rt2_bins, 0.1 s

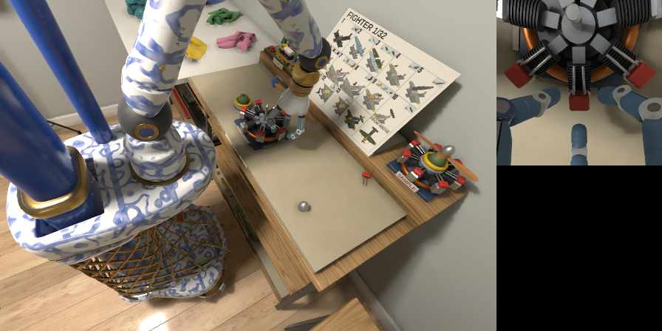R 441 -41 933, -4 6 -100, 95 -32 -6, 45, tips 0 -31 146, 26 15 147, -26 15 147. Base. Camera 36 -443 1451, 36 49 -80, 88 -47 10

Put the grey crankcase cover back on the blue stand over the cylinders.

0 128 133 139 128 128 130 120 128 123 128 132 130 128 124 130 128 128 128 128
